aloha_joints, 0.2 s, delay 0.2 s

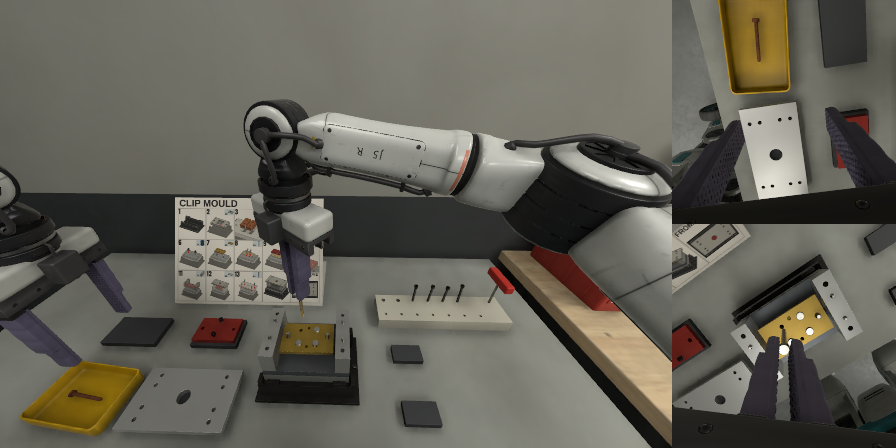R joints 105 0 -86 74 -76 98 -61, 439 62 228, 0 0 -100, -68 -73 0, 10. L joints 101 77 -87 109 -83 102 -60, 395 398 181, 0 0 -100, 100 -4 0, 84. Torso joints 394. Base. Camera 160 0 526, 86 -1 -51, -1 -100 0
[1.758, 1.344, -1.521, 1.900, -1.455, 1.777, -1.044, 0.65, 1.837, -0.002, -1.501, 1.294, -1.329, 1.711, -1.065, 0.08, 0.394, 0.000, 0.000, 0.000]

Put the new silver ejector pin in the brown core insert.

[1.757, 1.346, -1.521, 1.900, -1.455, 1.776, -1.045, 0.65, 1.805, -0.008, -1.521, 1.315, -1.355, 1.676, -1.060, 0.00, 0.394, 0.000, 0.000, 0.000]
